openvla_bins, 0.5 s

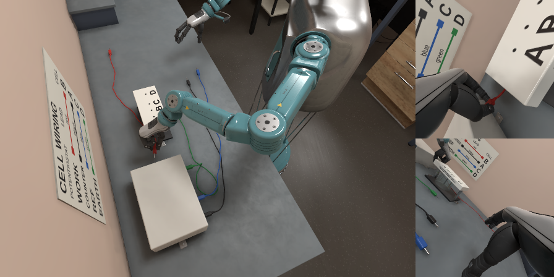R -86 -454 1073, -35 61 71, -79 22 -58, 96, tips 15 -12 123, 21 106 124, 4 106 125. L -194 32 837, -1 73 68, 98 -14 16, 1, tips 14 -35 123, 16 -56 125, 7 -45 63. Base. Camera 1711, 6 -50 -87

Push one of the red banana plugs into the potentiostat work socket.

128 128 128 128 128 128 255 128 128 128 128 128 128 128 128 128 176 121 129 127 143 153 0 128 133 131 127 123 133 128 128 127 128 128 128
